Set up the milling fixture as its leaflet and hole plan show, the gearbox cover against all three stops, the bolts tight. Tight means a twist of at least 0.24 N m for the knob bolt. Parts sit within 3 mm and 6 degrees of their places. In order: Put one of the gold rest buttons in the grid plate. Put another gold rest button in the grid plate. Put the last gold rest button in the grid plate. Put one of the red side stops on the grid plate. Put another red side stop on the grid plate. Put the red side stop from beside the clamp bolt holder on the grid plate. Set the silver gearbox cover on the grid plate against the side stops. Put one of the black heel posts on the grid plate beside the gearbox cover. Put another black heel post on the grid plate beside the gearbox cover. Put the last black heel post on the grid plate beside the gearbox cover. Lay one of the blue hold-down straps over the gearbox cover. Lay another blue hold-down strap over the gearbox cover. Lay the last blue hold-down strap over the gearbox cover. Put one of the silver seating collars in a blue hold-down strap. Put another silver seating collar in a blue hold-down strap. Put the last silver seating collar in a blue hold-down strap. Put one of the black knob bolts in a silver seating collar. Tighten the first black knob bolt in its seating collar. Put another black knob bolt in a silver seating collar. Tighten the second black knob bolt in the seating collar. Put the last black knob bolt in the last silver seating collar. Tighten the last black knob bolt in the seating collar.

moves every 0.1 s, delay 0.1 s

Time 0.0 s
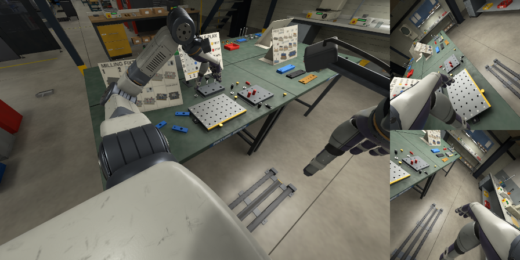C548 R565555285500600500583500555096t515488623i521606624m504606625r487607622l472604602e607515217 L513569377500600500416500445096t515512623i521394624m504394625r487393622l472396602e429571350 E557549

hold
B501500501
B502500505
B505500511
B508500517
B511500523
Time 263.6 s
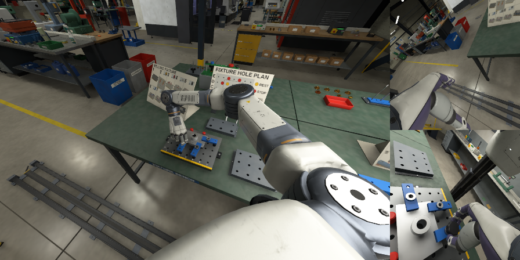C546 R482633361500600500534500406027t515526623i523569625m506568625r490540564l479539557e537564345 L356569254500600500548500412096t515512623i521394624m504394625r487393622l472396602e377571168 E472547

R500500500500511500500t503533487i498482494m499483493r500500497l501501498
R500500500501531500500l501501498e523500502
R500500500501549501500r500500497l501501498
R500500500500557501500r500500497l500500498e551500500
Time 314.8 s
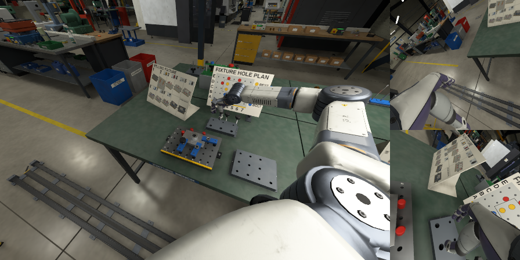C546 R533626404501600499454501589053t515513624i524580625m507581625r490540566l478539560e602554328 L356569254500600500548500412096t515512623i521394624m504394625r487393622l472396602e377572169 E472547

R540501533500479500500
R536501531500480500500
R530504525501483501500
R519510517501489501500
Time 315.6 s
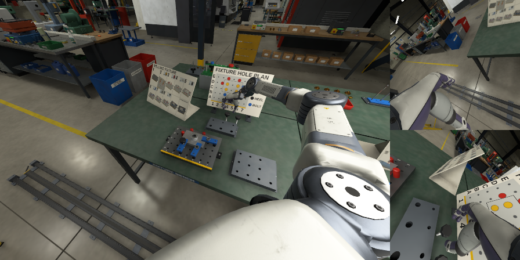C546 R554630422500600500425500566053t515513624i524580625m507581625r490540566l478539560e595561332 L356570254500600500548500412096t515512623i521394624m504394625r487393622l472396602e377572169 E472547

hold
hold
R498505500
R497510500499500500500
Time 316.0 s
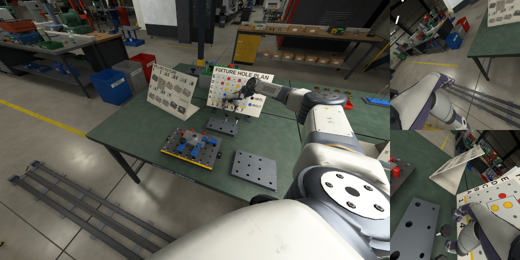C546 R554630422500600500425500566053t515513624i524580625m507581625r490540566l478539560e595561332 L356570254500600500548500412096t515512623i521394624m504394625r487393622l472396602e377572169 E472547

R497516500
R498519501
R499520501
R500517500
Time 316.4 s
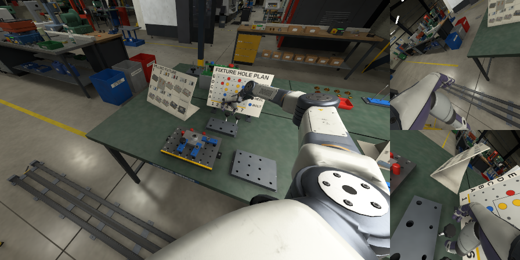C546 R553636422500600499425501566053t515513624i524580625m507581625r490540566l478539560e593563333 L356570254500600500548500412096t515512623i521394624m504394625r487393622l472396602e377572169 E472547

R500510500
hold
hold
hold
hold
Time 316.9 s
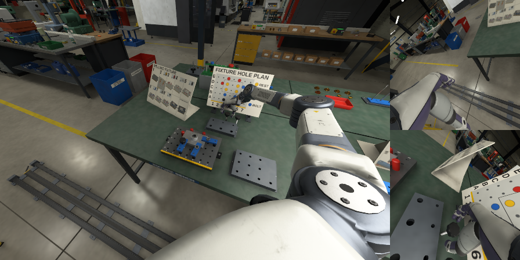C546 R553639422500600499425500566053t515513624i524580625m507581625r490540566l478539560e592566334 L356570254500600500548500412096t515512623i521394624m504394625r487393622l472396602e377572169 E472547

Rt500506500i500494500m500494500
Rt500512500i500488500m500488500
Rt500512500i500488500m500488500
Rt500510500i500493500m500490500
Rt500502500i500495500
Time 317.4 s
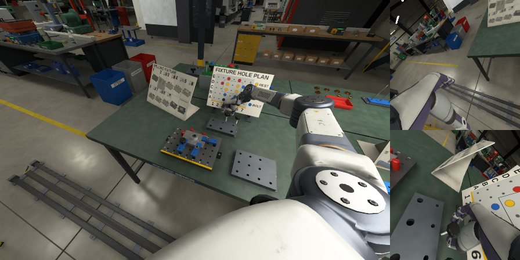C546 R553639422500600499425500566031t515523624i524569625m507569626r490540566l478539560e592566334 L356570254500600500548500412096t515512623i521394624m504394625r487393622l472396602e377572169 E472547

Rt500504499i499497499m499497499
Rt502519494i499491497m499492496r500500497l501501498
Rt503533488i498486495m499486493
Rt503534487i498485495m499485493r500500497l501500497
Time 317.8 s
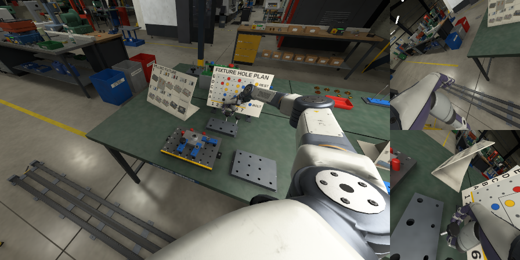C546 R553639422500600499425500566028t515524624i524567625m506568625r490540565l479539559e592566334 L356570254500600500548500412096t515512623i521394624m504394625r487393622l472396602e377572169 E472547

Rt503534487i498482495m499483493r500500497l501500497
hold
Rr500500497l500500498
R500497500t503532488r500500497l500500498
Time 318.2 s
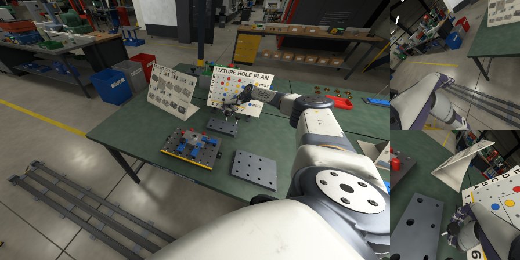C546 R553639422500600499425500566026t515525624i524566625m505567625r490540561l479540555e592566334 L356570254500600500548500412096t515512623i521394624m504394625r487393622l472396602e377572169 E472547

R500486500t502530489i497485495m501485494l500500498e504490499
R499473498500499500500t502527491i498486496m501487496r500501497l500501498e508482497
R493459490500497500500t502525492i498487496m500488496l500501498e516479492
R485455480500494500500t502524493i498488497e520480489
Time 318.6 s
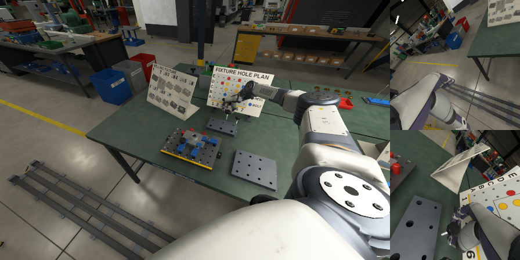C546 R552633422500600499425500566027t515525624i524567625m506568625r490541558l479540553e593563333 L356569254500600500548500412096t515512623i521394624m504394625r487393622l472396602e377572168 E472547

R476465468500491500500t502522494i498489497m500489496r500501499l500501499e523483484
R469479459500488500500t502521494l500501499
R464490454500486500500t501520494i499490497m500490496
R463494452500485500500t501519494r499501499
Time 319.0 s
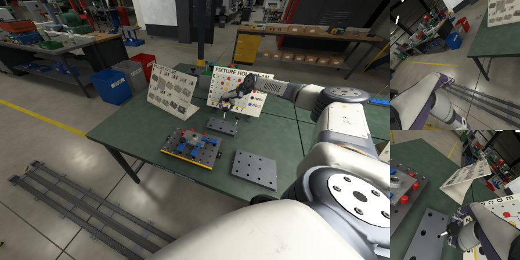C546 R543621409500600500417500556027t515525624i524567625m507568625r490542557l478541551e601556329 L356569254500600500548500412096t515512623i521394624m504394625r487393622l472396602e377572169 E472547

R463496452499486500500t502521494i498489497
R462496451499486500500t502524493i498488497m500488496
R462495452499486500500t502527491i498487496m500487495
R463495452500485501500r500501500e502496499
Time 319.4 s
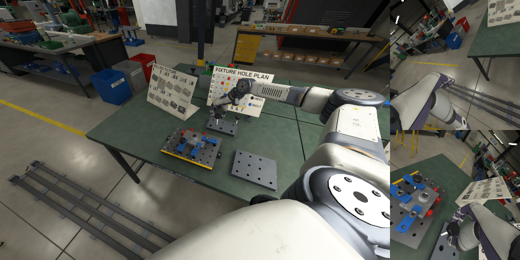C546 R529619390501600500408501539027t515525624i524566625m506567625r490542556l478542551e606555325 L356569254500600500548500412096t515512623i521394624m504394625r487393622l472396602e377572169 E472547

R463495453499485501500
R463495452499485500500t503526492
R462495452499486500500
R463496452500486500500
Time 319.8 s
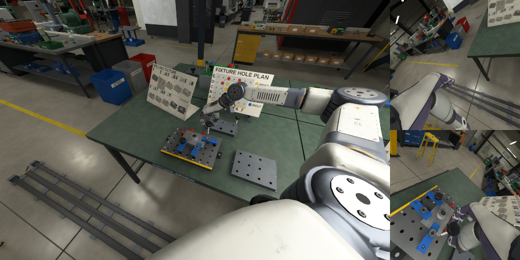C546 R515617372501600500402501521027t515525624i524566625m506567625r490543556l478542551e606554324 L356569254500600500548500412096t515512623i521394624m504394625r487393622l472396602e377572169 E472547

R465496455500487501500t503524492i498488496m499488495
R470498461500488500500t503523493m499488496
R480504474499492500500m500489496e491500508
R490510486t502524493e493498506
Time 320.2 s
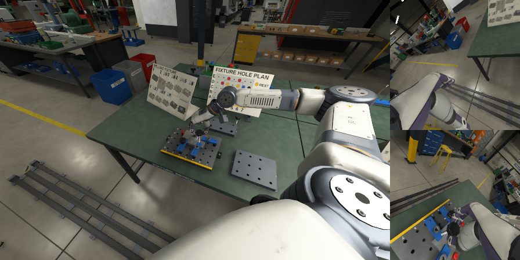C546 R503616355501600500400501504027t515525624i524566625m506567625r490543556l478542551e603554327 L356569254500600500548500412096t515512623i521394624m504394625r487393622l472396602e377572169 E472547

R497510496e498499502
hold
R500501500
hold
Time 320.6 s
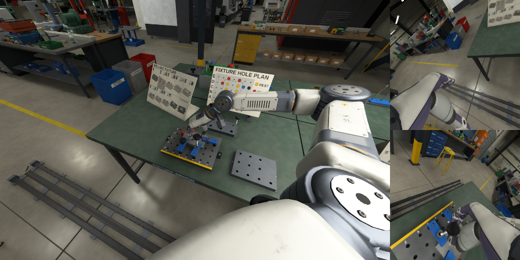C546 R502619353501600499400501503027t515525624i524566625m507567625r490543556l478542551e601554329 L356570254500600500548500412096t515512623i521394624m504394625r487393622l472396602e377572169 E472547

hold
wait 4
R500500499501500501500
R500501499
R500503499501500501500
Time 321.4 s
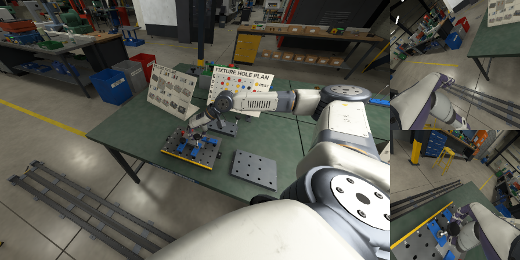C546 R502619353500600500400500503027t515525624i524566625m507567625r490543556l478542551e601555328 L356570254500600500548500412096t515512623i521394624m504394625r487393622l472396602e377572169 E472547

R500505499500500501500
R500507499
R500508500
R500511500
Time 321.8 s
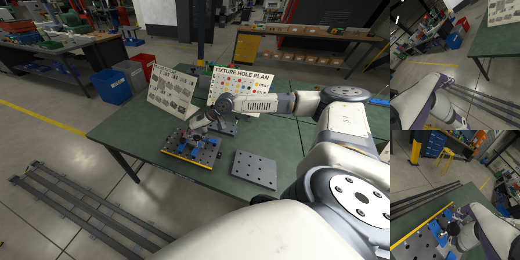C546 R502621353499600500400499503027t515524624i524566625m507567625r490543556l478542551e602555328 L356569254500600500548500412096t515512623i521394624m504394625r487393622l472396602e377572169 E472547

R500514500
R499517500t503524493
R499519501
R499518501
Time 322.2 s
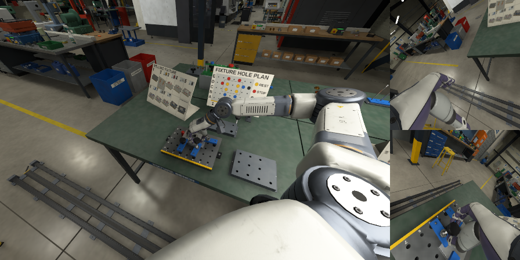C546 R501627353499600500400499503027t515524624i524566625m507567625r490543556l478542551e601557329 L356569254500600500548500412096t515512623i521394624m504394625r487393622l472396602e377572169 E472547

R500516500
R499511500
R500507500
R500505500
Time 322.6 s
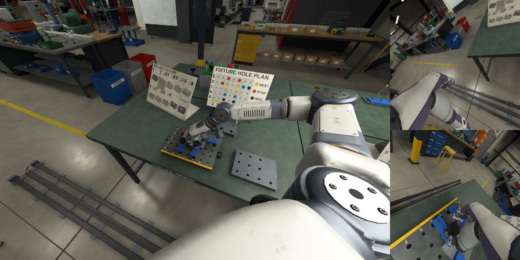C546 R501633353499600500400499503027t515524624i524566625m507567625r490543556l478542551e599559330 L356569254500600500548500412096t515512623i521394624m504394625r487393622l472396602e377572169 E472547

R500504500
hold
hold
R500494500
R500487500
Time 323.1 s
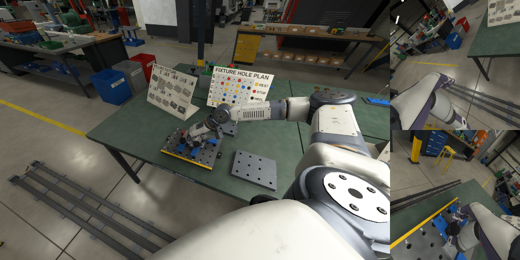C546 R501634353499600500400499503027t515524624i524566625m507567625r490543556l478542551e599559330 L356569254500600500548500412096t515512623i521394624m504394625r487393622l472396602e377572169 E472547

R499480500
R499473500
R499472499
R501478498t502522493i497488497m499490496
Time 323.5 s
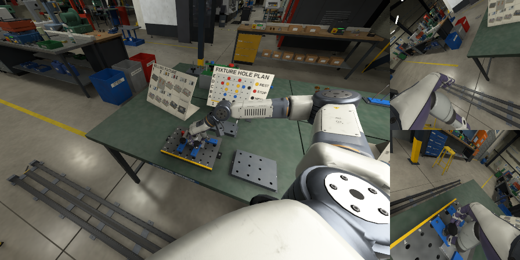C546 R501628353499600500400499503027t516525624i524567625m507567625r490543556l478542551e600558329 L356569254500600500548500412096t515512623i521394624m504394625r487393622l472396602e377572168 E472547

R500483500
R500486501
hold
hold
